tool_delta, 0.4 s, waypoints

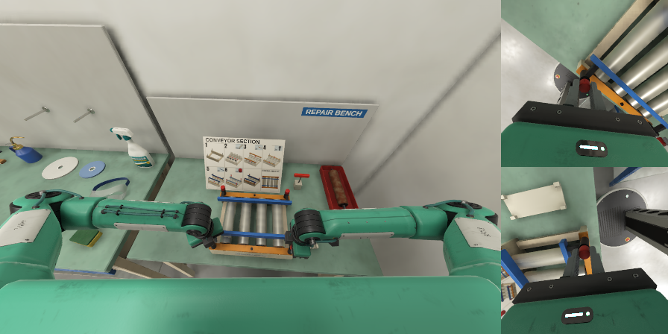R 159 662 179, -1 100 0, -6 0 -100, 21. L -150 662 199, 0 100 1, 89 -1 45, 21. Base. Camera 1675, 0 76 65, 100 0 0

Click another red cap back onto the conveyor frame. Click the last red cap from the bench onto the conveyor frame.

R500500513500500500479 L500500514500500500479 B500500500
